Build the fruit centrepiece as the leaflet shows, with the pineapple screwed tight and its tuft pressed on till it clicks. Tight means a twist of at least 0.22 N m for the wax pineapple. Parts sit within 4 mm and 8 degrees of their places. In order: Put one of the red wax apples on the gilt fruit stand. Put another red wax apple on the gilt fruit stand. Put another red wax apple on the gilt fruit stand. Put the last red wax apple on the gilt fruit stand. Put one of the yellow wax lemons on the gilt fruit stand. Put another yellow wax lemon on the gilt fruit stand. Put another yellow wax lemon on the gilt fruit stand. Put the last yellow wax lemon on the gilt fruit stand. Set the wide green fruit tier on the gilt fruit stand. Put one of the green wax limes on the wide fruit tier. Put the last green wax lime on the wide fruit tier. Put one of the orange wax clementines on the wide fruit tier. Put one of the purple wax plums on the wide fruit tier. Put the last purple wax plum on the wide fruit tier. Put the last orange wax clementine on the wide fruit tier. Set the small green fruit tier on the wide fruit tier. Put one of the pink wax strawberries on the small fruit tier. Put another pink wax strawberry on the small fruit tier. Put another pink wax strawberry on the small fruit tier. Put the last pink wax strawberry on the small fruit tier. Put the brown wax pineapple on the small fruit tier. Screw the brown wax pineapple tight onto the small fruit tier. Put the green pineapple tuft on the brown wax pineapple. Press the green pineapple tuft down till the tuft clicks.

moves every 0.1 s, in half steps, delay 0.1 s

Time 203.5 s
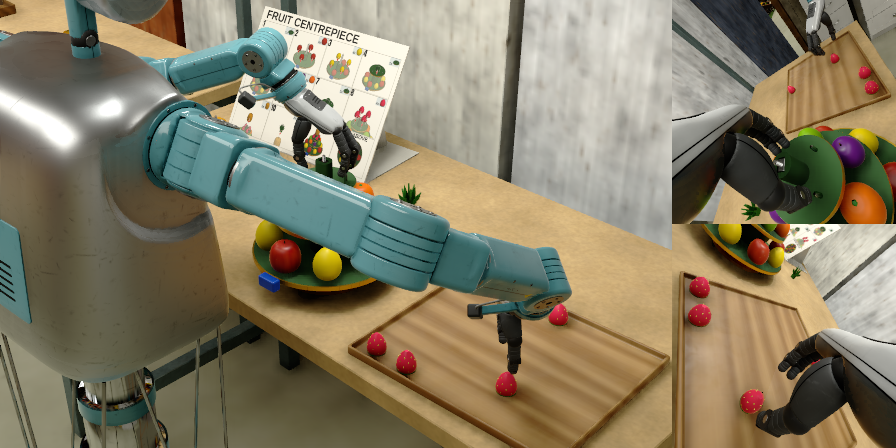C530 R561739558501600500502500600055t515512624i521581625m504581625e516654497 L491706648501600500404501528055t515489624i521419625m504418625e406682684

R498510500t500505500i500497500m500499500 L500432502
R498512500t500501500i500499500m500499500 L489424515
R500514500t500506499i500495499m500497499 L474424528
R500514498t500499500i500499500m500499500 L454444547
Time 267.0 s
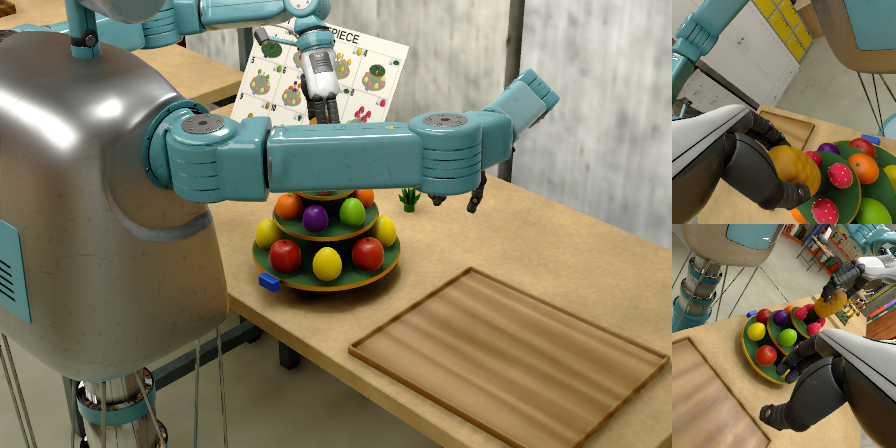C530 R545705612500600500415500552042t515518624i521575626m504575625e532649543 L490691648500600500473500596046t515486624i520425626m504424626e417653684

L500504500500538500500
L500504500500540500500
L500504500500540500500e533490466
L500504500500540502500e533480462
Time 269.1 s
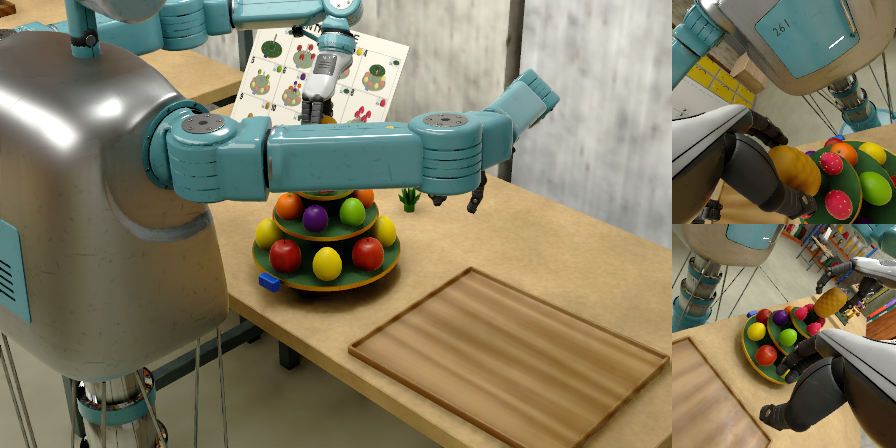C530 R545705612499600500415500552042t515518624i521575626m504575625e532649543 L490691648500600499528500596077t515501625i521409626m504409626e431647670

hold
L502500500
L506500500
L510498501502496500500
L508498499502478500500
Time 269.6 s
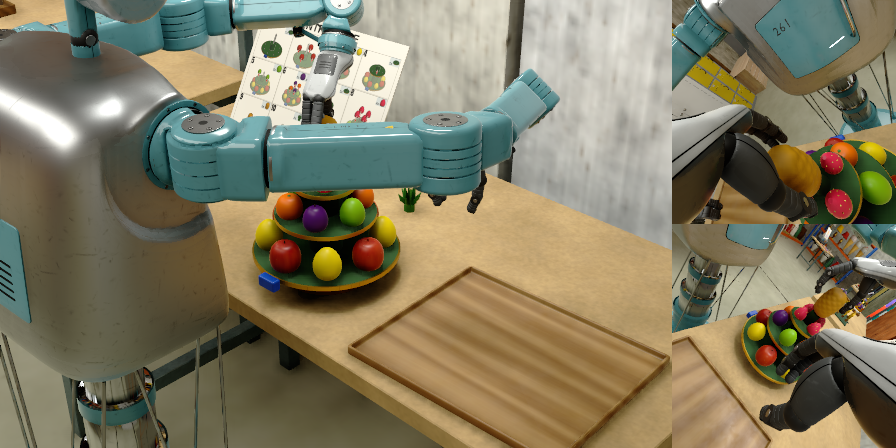C530 R545705612499600500415500552042t515518624i521575626m504575625e532649543 L490691648500600499528501596076t515499625i521408626m504408626e431647669

L504500500500454500500
L498500502500430500500
L498500502500414500500e422494578
L498498500498408498500e418482572
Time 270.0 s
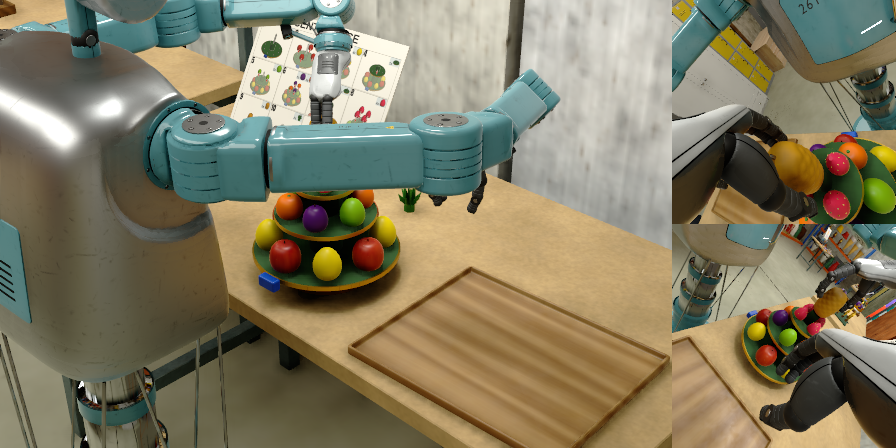C530 R545705612499600500415499552042t515518624i521575626m504575625e532649543 L491691649500600501498499600076t515499625i521408626m504408626e425648677

L500498498498406498500e421472558
L500500498498406498500e437462541
L500500500498406498500e450444524
L500500500498412498500e464420505
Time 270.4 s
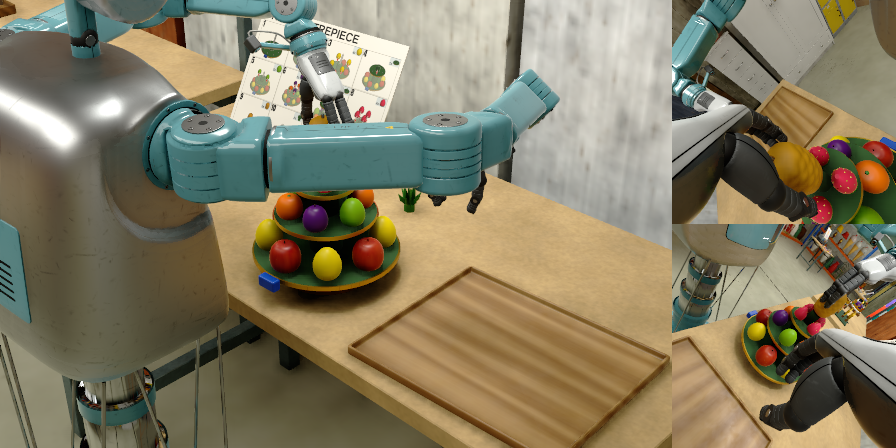C530 R545706612499600500415499552042t515518624i521575626m504575625e532649543 L491691649500600501436499577076t515499625i521408626m504408626e410642689

L498498498498418498500e483408485
L498500498498422500500e498414472
L500498498498424500500e508444473
L500498500498424500500e515480481
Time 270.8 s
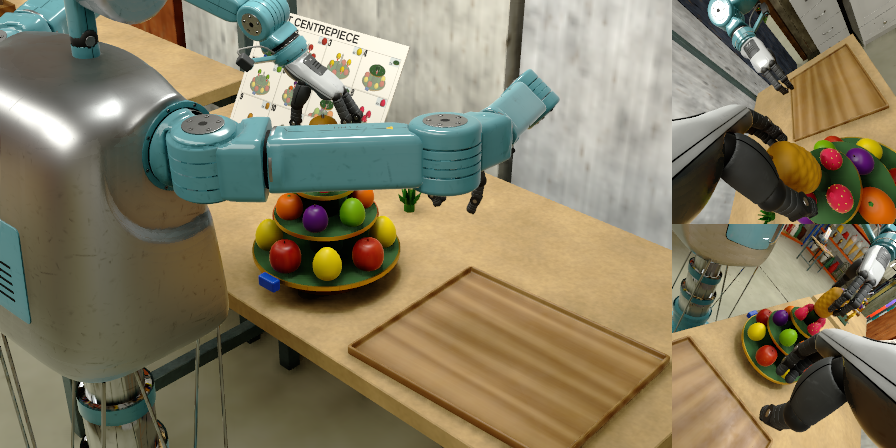C530 R545705612499600500415499552042t515518624i521575626m504575625e532649543 L491691648500600501402500520076t515499625i521408626m504408626e406622686

L500502500498416500500e528490476
L502500500500408500500
L502498500502406500500
L500498498500406500500
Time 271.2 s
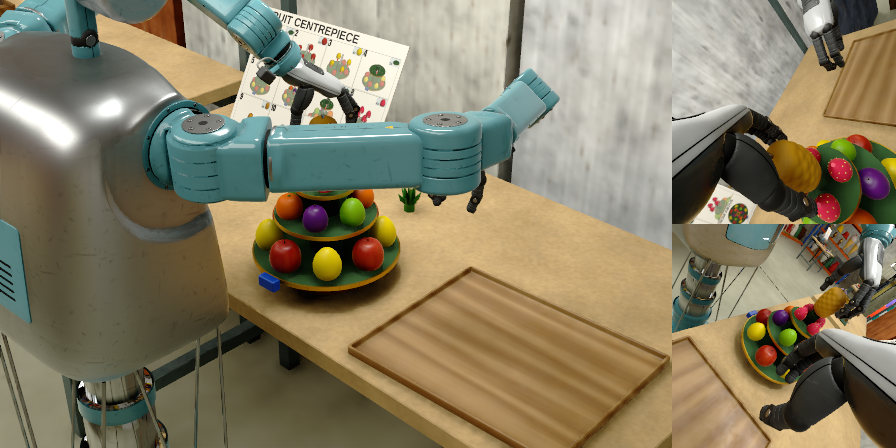C530 R545705612499600500415500552042t515518624i521575626m504575625e532649543 L491692649499600500406500467076t515499625i521408626m504408626e411620681

L500498500500406500500
L500500500500404500500e560520448
L502500498502404500500e561556460
L500502498500410500500e558578468
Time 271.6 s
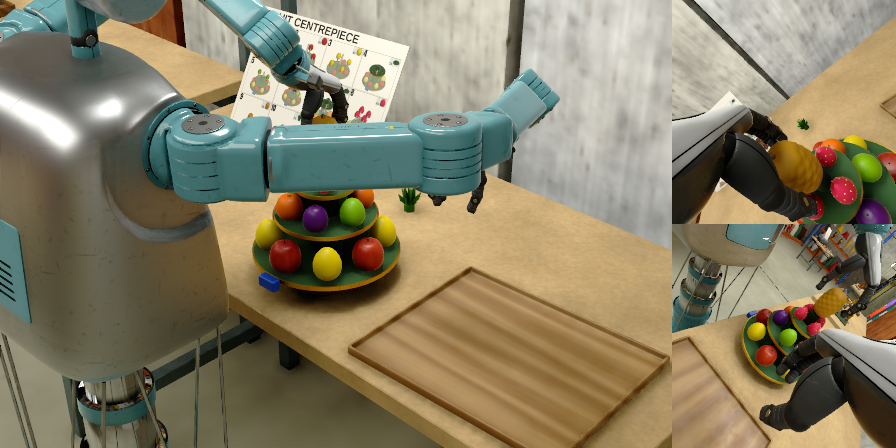C530 R545705612499600500415500552042t515518624i521575626m504575625e532649543 L491691649500600500448500415076t515499625i521408626m504408626e423620670

L498504498500424502500e546568469
L498502500500440502500
L498502500500466502500
hold
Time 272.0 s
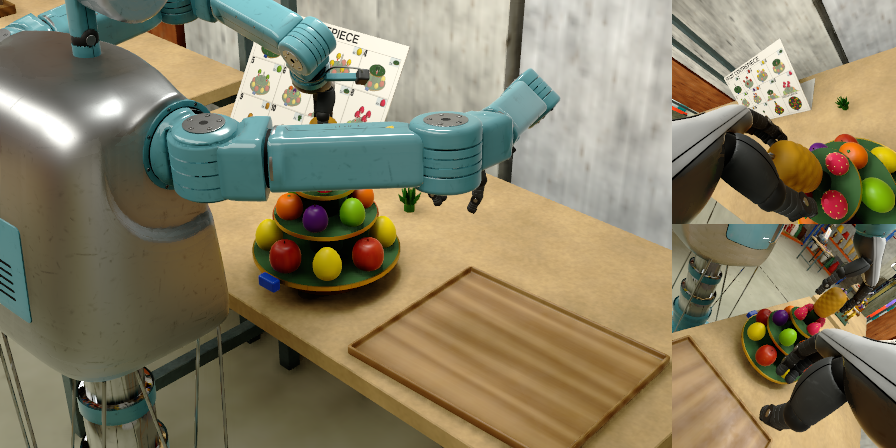C530 R545705612499600500415500552042t515518624i521575626m504575625e532649543 L491691648500600500505500400076t515499625i521408626m504408626e433633663

hold
L500500500
Lt500498500i500502500m500503500
Lt500496500i500504500m500505500
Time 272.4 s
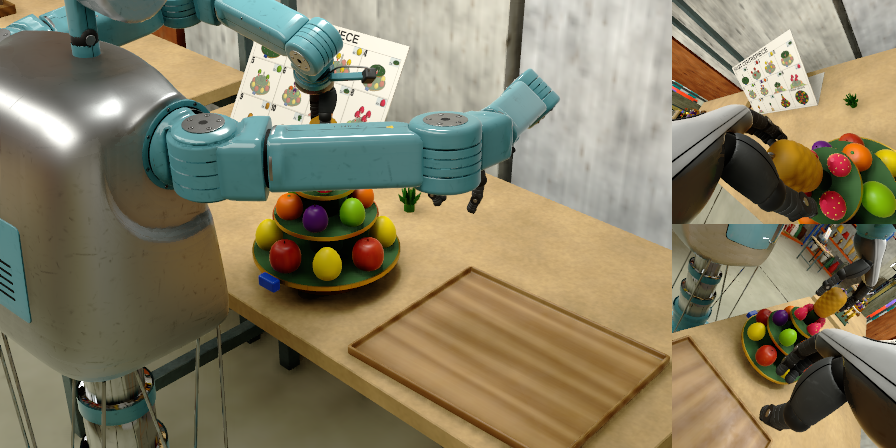C530 R545705612499600500415500552042t515518624i521575626m504575625e532649543 L491691648499600500507500400075t515499625i521408626m504408626e433633663

hold
Lt500496500i500504500m500505500
Lt500496500i500504500m500505500
Li500504500m500505500
Lt500497500i500504500m500505500
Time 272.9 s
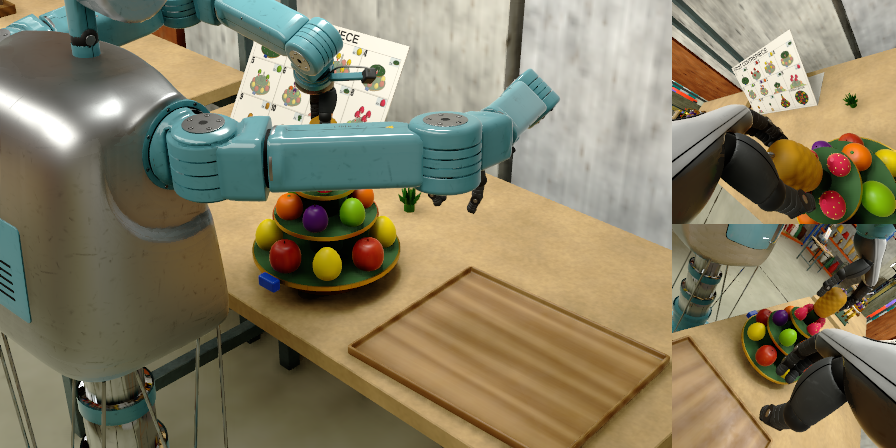C530 R545705612499600500415500552042t515518624i521575626m504575625e532649543 L491691648499600500506500400065t516494625i521413626m505415626e433633663

Lt500497500i500504500m500505500
Lt500496500i500504500m500505500
Li500505500m500505500
Lt500496500m499500500
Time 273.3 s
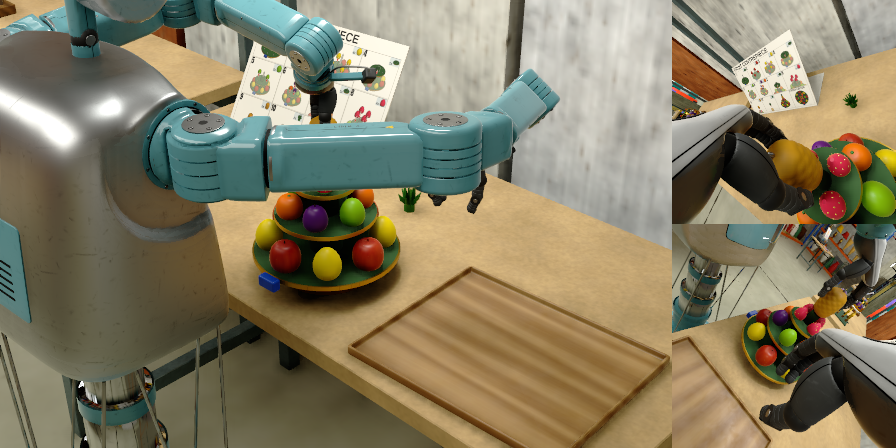C530 R545705612499600500415500552042t515518624i521575626m504575625e532649543 L491691648499600500506500400057t516491625i521418626m505420626e433633663

Lt500496500i500499500
Lt500496500i500499500
Lt500496500
Lt500496500
Lt500496500i500500499
Lt500496500
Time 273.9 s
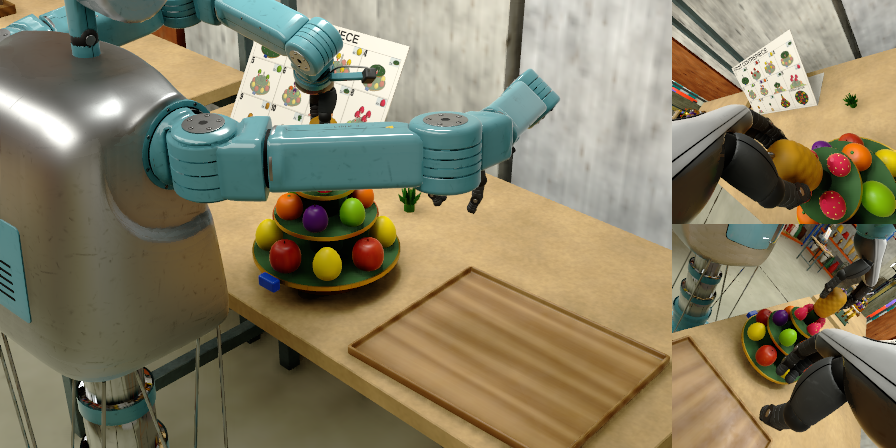C530 R545705612499600500415500552042t515518624i521575626m504575625e532649543 L491691648499600500506500400050t516484625i521418626m504420626e433633663

Lt500498500i500501500m501502500
Lt500494499i500505500m501504499
Lt500489498i500509500m500506499
L500500500500504500500t500488498
L500500500500520500500t501487498i500509500m500506499
L500500500500538500500i500509499m500506499e484506529
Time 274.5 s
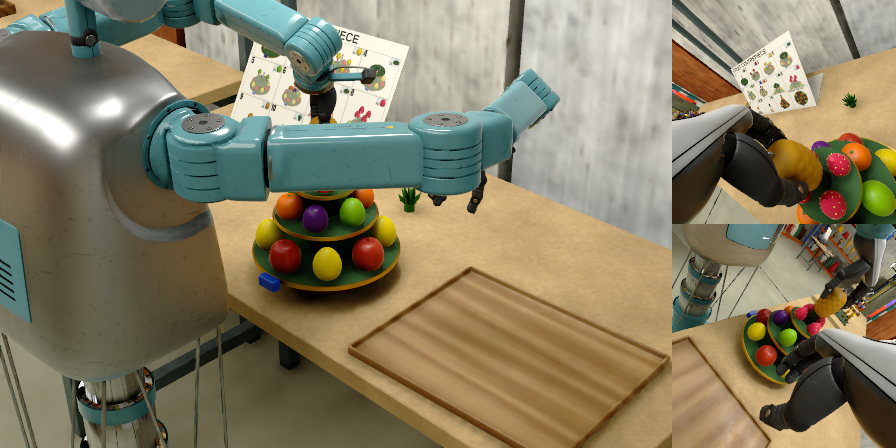C530 R545705612499600500415499552042t515518624i521575626m504575625e532649543 L491691648499600500501500400046t516482624i521419625m504421626e432633664

L500500500500554500500e475512542
L500500500500566500500e466504548
L500500498498572500500e458494551
L502500498498572500500
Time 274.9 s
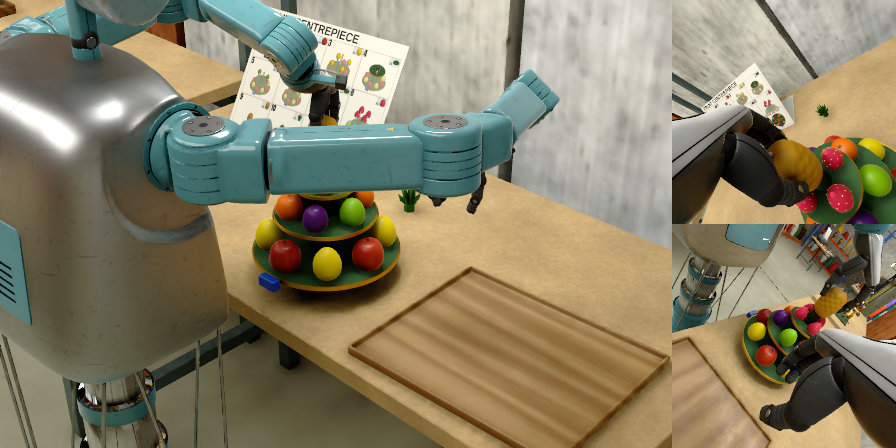C530 R545706612499600500415500552042t515518624i521575626m504575625e532650543 L491691648499600501463500407046t516482625i521420625m503421626e428634671

L502500498500572500500
L502500498500572500500
L502500498498572500500
L500498498498572500500e451506540
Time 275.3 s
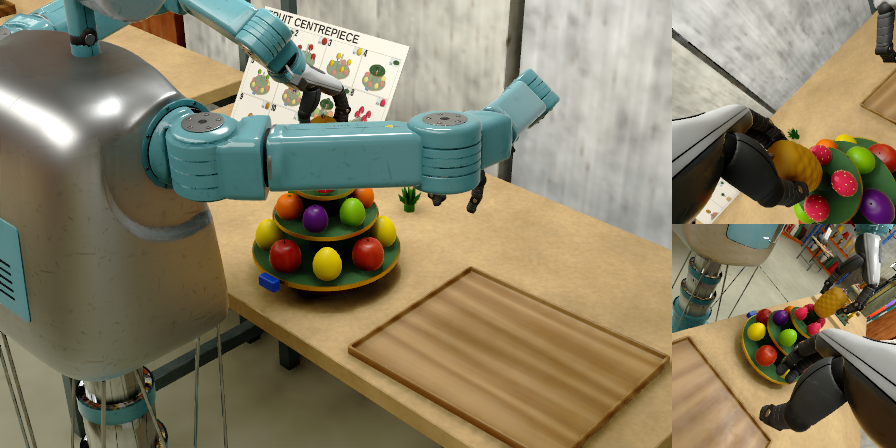C530 R545705612499600500415500552042t515518624i521575626m504575625e532649543 L491691648499600501421500439046t515482625i521420625m503421626e419634681

L500498498498572500500
L502500498500572500500
L502500498500572500500
L500500498498572500500
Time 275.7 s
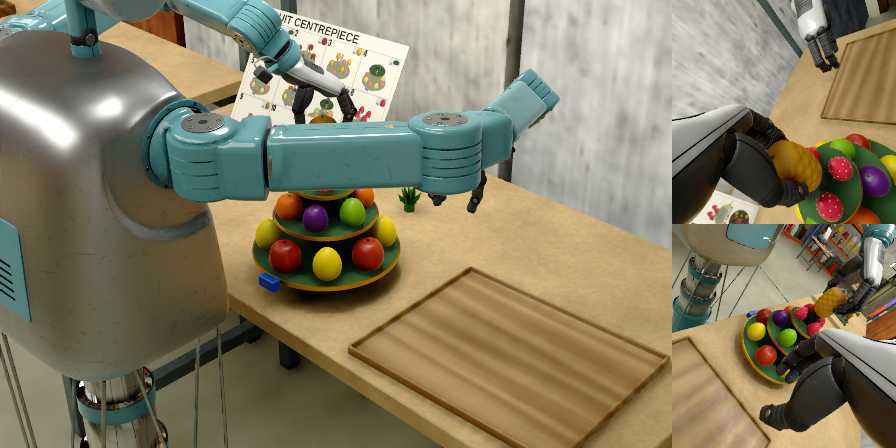C530 R545705612499600500415500552042t515518624i521575626m504575625e532649543 L491691649500600501401500487046t515483625i521421625m503422626e409637689

L500500498498572500500
L500500498500572500500
L500500498500574500500
L502500496500574500500
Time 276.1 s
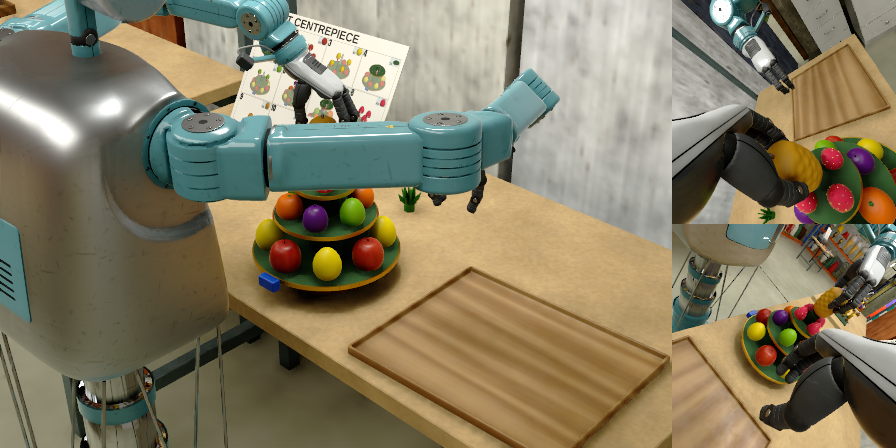C530 R545705612499600500415500552042t515518624i521575626m504575625e532649543 L491691649500600501408500538046t515483625i521421625m503422626e405642692

L502500496500572502500
L500500496500572502500
L500500496500574502500
L500500496500574500500e551512466
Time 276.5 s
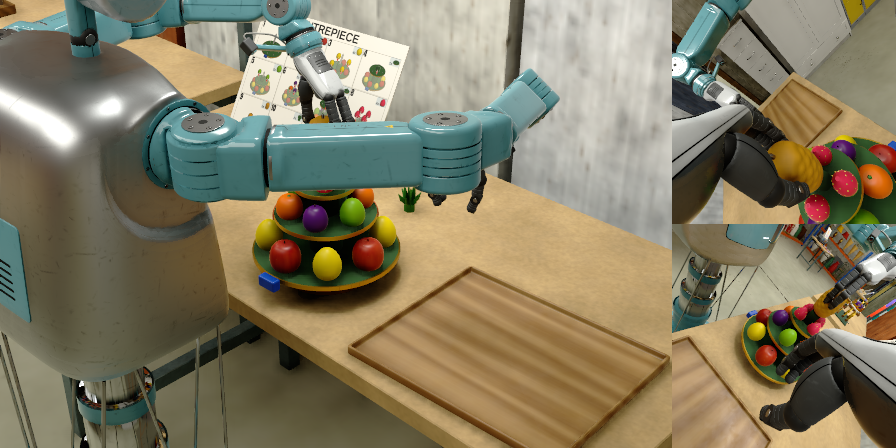C530 R545705612500600500415500552042t515518624i521575626m504575625e532649543 L491691649501600500439500579046t516483625i521421625m503423625e410649690

L498500496500574500500e555504458
L498500496500574502500e560498450
L498500496502574502500e565488441
L498500496502570502500e563480434
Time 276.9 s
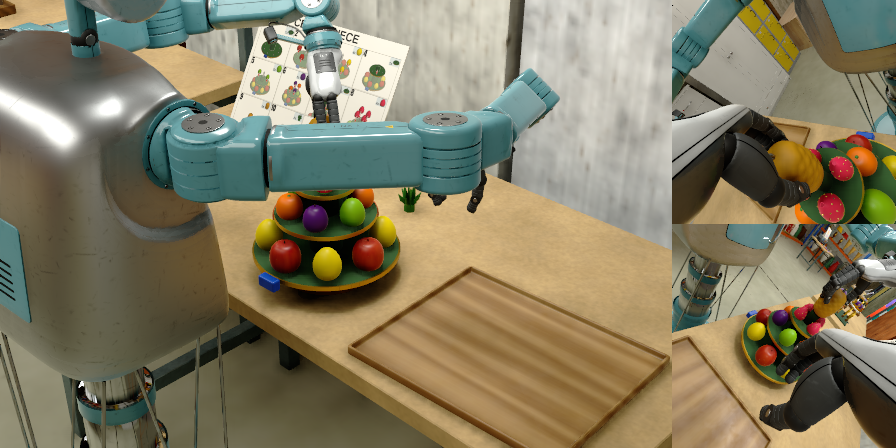C530 R545706612499600500415500552042t515518624i521575626m504575625e532649543 L491691649501600499488501599046t516483625i521421625m503423625e421651682

L498500496502560502500e555480436
L498498496502546502500
L498498496502528502500t500485497i499506499m501503499
hold
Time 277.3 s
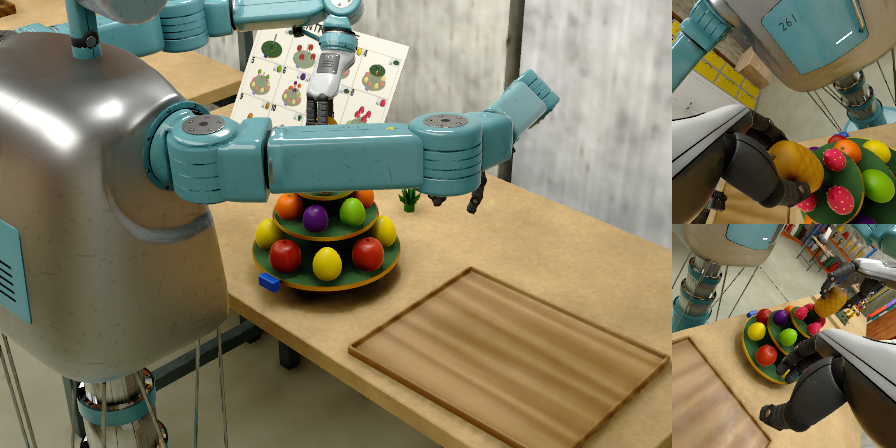C530 R545706612499600500415500552042t515518624i521575626m504575625e532649543 L492691649501600499527501596046t517484625i521422625m504423625e432648668

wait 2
Lt499489499i500504500m500502500
Lt500497500i500501500m500501500
Lt500501500i500499500m500499500
Lt500501500i500499500m500498500
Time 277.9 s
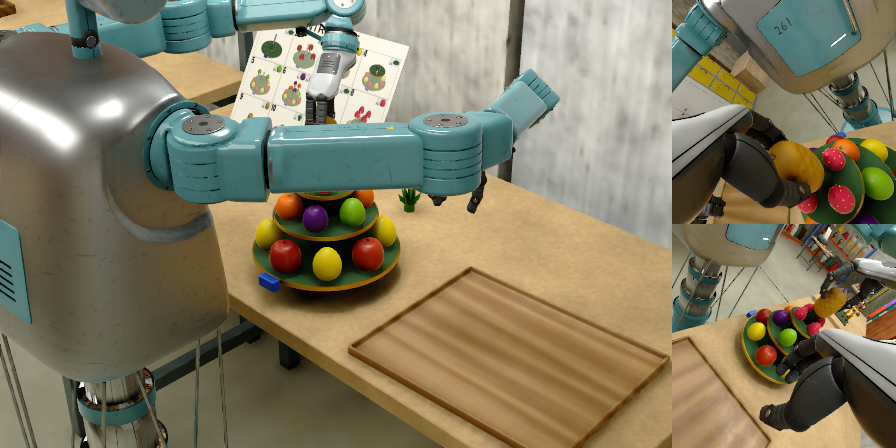C530 R545705612499600500415500552042t515518624i521575626m504575625e532649543 L492691649501600499528500596047t517485625i521421625m504423625e432648668

Lt500501500i500498500m500497500
L498500500t500501500i500497500m500497500
Lt499506500i500493500m500494500
Lt499512499i500488500m500489500
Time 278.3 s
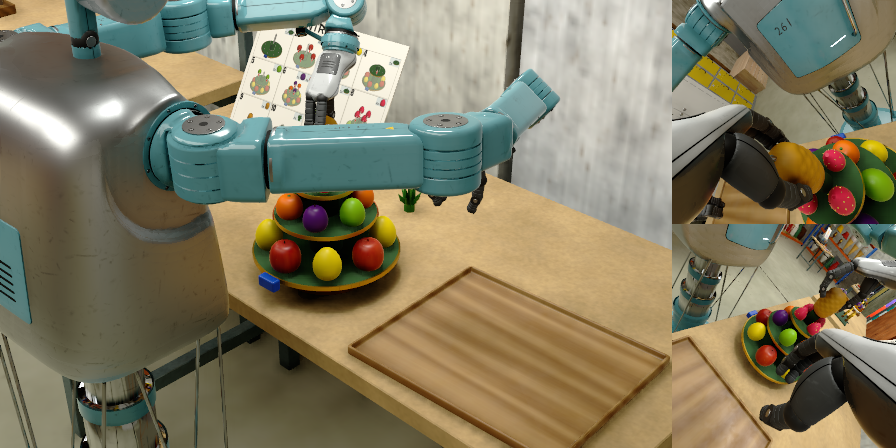C530 R545705612499600500415499552042t515518624i521575626m504575625e532649543 L491691648501600500528500596053t517488625i521419625m504420625e433648667

Lt498513499m500489500
Lt499508500i500494500m500492500
Lt499502500
hold
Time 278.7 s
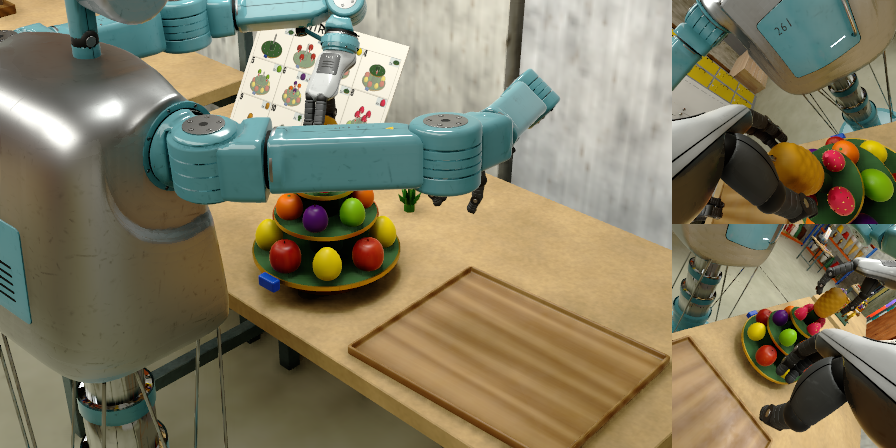C530 R545705612499600500415499552042t515518624i521575626m504575625e532649543 L491691648500600500528500596076t515500624i521408625m504409625e433648667

L500500500500494500500
L500500500500474500500
L500502500500452500500
L498500502500430500500
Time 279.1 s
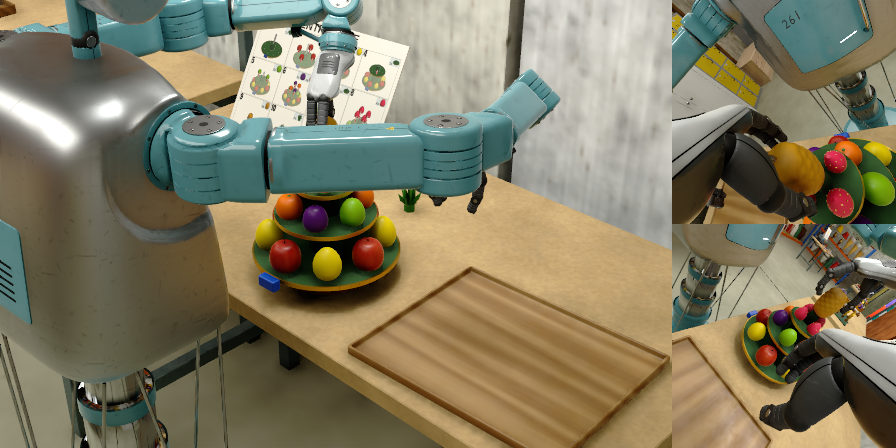C530 R545705612499600500415499552042t515518624i521575626m504575625e532649543 L491691648500600500516500599076t515499624i521408625m504408625e431648670

L498500502500414500500e424498577
L500500500498406498500e421486570
L500500500498406498500
L500498500498406498500
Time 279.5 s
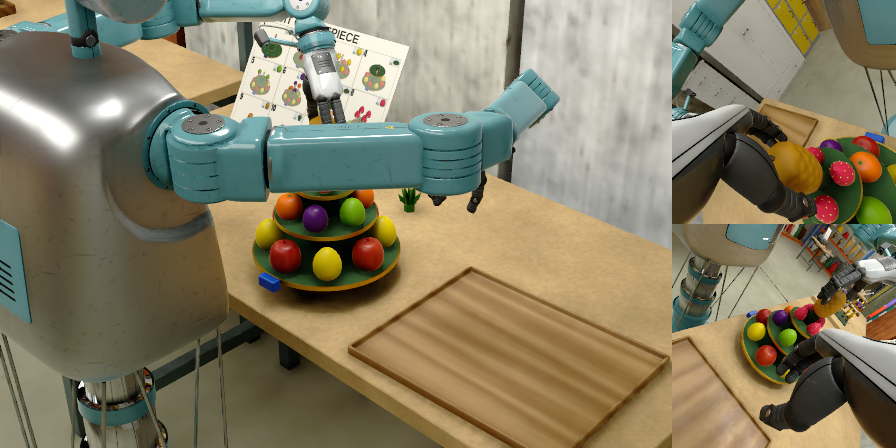C530 R545705612499600500415499552042t515518624i521575626m504575625e532649543 L491691649500600501456499590076t515499624i521408625m504408625e417648685

L500498500498408500500
L498500498498412500500e465436511
L500500498498416498500
L500500498498418498500e495444490
